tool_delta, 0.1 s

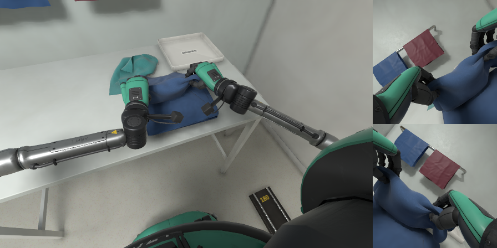R 31 387 476, -42 72 55, -41 -69 59, 4, tips 18 41 123, 22 60 126, 4 59 125, -13 58 120, -28 55 109. L -125 387 412, -9 72 69, 16 69 -71, 3, tips 17 -41 123, 21 -59 126, 3 -59 126, -12 -58 120, -28 -54 109. Base. Head -20 49. Camera 508, 3 81 58, 100 -4 0

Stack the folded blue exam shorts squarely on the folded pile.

R504481500498499500496t501524488i498480492m500494497r500500500l500500500 L502518499501500500497t502476488i498520492m501509496r500501500l500500500 B500500500
